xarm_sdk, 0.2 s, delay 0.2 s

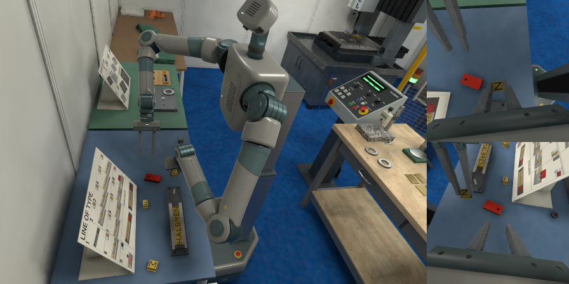R 464 -86 942, 3 50 -87, 100 -5 0, 46. L 341 31 923, 6 -45 -89, -99 -13 0, 29. Camera 512 930 1910, -27 -72 -64, -96 24 14
right.set_servo_cartesian([463.8, -86.2, 941.7, 179.7, -30.1, 87.3])
right.set_gripper_position(308)
left.set_servo_cartesian([340.7, 31.0, 923.1, -179.7, -26.8, -82.9])
left.set_gripper_position(195)

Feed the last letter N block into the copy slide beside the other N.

right.set_servo_cartesian([463.9, -85.8, 941.7, 179.7, -30.0, 87.4])
left.set_servo_cartesian([350.9, 139.0, 919.0, -179.9, -26.8, -91.7])
left.set_gripper_position(122)
